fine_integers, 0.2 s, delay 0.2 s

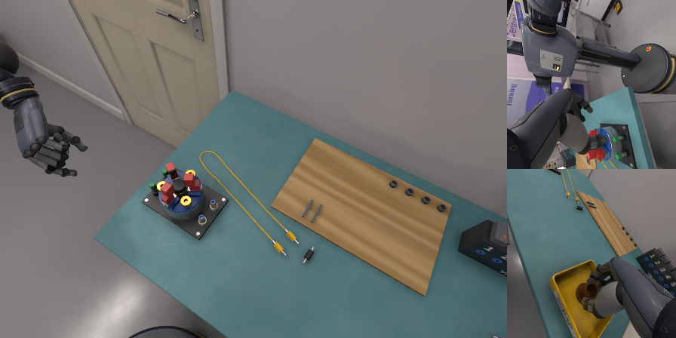R 238 -601 32, 0 0 -100, 97 26 0, 27, tips 15 27 124, 21 68 125, 3 69 125, -13 64 122, -28 66 109. L 523 175 183, 12 -56 -82, 98 20 0, 29, tips 15 -16 124, 15 -78 125, 6 -43 74, -10 -40 66, -21 -39 60. Camera 283 -260 703, 51 10 -86, 23 -97 2
23805,-60101,3150,19135,24876,-11,2654,1455,2701,12392,2062,6845,12495,343,6865,12534,-1273,6405,12174,-2779,6629,10916,52272,17513,18323,16568,20303,-5177,2950,1476,-1611,12384,1479,-7787,12522,649,-4334,7449,-993,-4044,6624,-2143,-3872,5981

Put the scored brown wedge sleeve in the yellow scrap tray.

23749,-60080,3250,19141,24887,-24,3554,1443,2176,12415,2079,7330,12512,346,7347,12554,-1274,6949,12175,-2779,7169,10916,52292,17497,18316,16570,20306,-5178,2952,1483,-1595,12384,1482,-7793,12520,641,-4349,7386,-998,-4051,6562,-2119,-3867,5985
